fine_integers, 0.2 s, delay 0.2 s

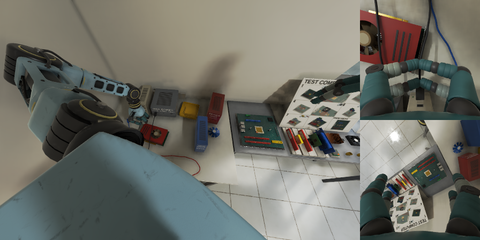R 554 -173 426, 0 0 -100, 0 100 0, 112, tips 19 -66 131, 19 66 131, -19 66 131, -19 -66 131. L 234 471 51, -20 -14 -97, -57 82 0, 0, tips 19 4 109, 19 -6 110, -19 -6 108, -19 6 108. Base. Head 40 58. Camera 106 46 689, 40 34 -85, 64 -77 0
55376,-17300,42605,-1,-31399,23,11170,1857,-6584,13116,1857,6568,13122,-1857,6568,13122,-1857,-6568,13122,23377,47145,5104,8722,-27668,1065,0,1857,353,10897,1857,-573,10955,-1857,-591,10822,-1857,643,10837,0,0,0,6981,10128

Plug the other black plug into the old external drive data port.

55380,-17298,42599,-6,-31396,10,11170,1857,-6583,13116,1857,6567,13122,-1857,6567,13123,-1857,-6567,13122,24818,48094,3813,8719,-27668,1071,0,1857,-837,9814,1857,1315,9159,-1857,996,9310,-1857,-940,9326,0,2,0,6978,10127
